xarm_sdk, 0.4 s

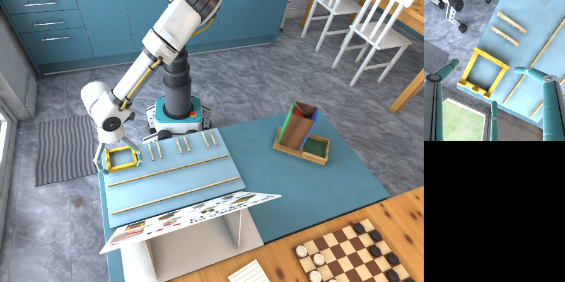R -182 -664 792, 0 0 -100, 27 -96 1, 134, tips 0 -99 198, 52 30 200, -52 30 199. Base. Camera 47 -1192 1572, 10 61 -78, 99 -7 7
arm.set_servo_cartesian([-181.9, -664.4, 792.1, 179.7, 0.0, 15.8])
arm.set_gripper_position(650)
arm.move_thumb(0.0, -98.7, 198.3)
arm.move_index(52.4, 30.3, 200.0)
arm.move_middle(-52.4, 30.4, 199.4)
base.move(0.0, 0.0, 0.0)

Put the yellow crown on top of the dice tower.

arm.set_servo_cartesian([-183.8, -664.1, 770.9, 179.8, 0.0, 15.8])
arm.set_gripper_position(646)
arm.move_thumb(0.0, -98.4, 198.4)
arm.move_index(52.2, 30.1, 200.0)
arm.move_middle(-52.3, 30.8, 199.5)
base.move(0.1, 0.1, 0.0)
